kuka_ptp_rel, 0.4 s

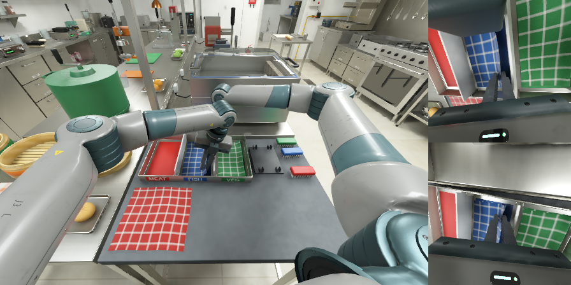R joints 89 47 -96 94 93 -69 -108, 671 -248 27, 11 24 -97, -42 -87 -26, 11. L joints 89 -17 -97 71 -96 96 -118, 552 -191 25, 11 23 -97, -42 -87 -26, 11. Torso joints 696. Base. Camera 133 -39 549, 68 -32 -66, -42 -91 0

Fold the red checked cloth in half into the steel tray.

R: PTP_REL {A1 1.85, A2 -2.44, A3 -1.43, A4 -1.25, A5 -0.42, A6 -4.84, A7 1.62}
L: PTP_REL {A1 -0.58, A2 2.59, A3 2.49, A4 1.99, A5 0.87, A6 -2.48, A7 -0.53}
